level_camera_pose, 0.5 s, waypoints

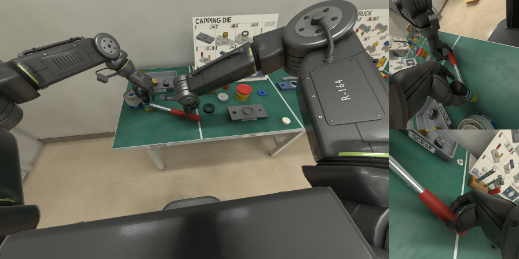R -27 456 384, -4 99 -17, 20 17 96, 19, tips 13 23 104, 21 55 105, 5 55 105, -8 36 47, -18 35 42. L -204 387 416, -15 98 11, -98 -16 13, 29, tips 13 -11 104, 12 -68 106, 6 -37 62, -8 -34 55, -18 -33 50. Base. Camera 488, 0 84 55, 100 0 0
R493614346496599483520517596019t500500500i500500500m500500500r500500500l500500500 L449597354485598511402484513029t500500500i500500500m500500500r500500500l500500500 B500500500

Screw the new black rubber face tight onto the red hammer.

R493614346496599483520517596004t502521493i498489496m500492497r500499500 L449597354485598510426496433029i500499500m500500499l500500501
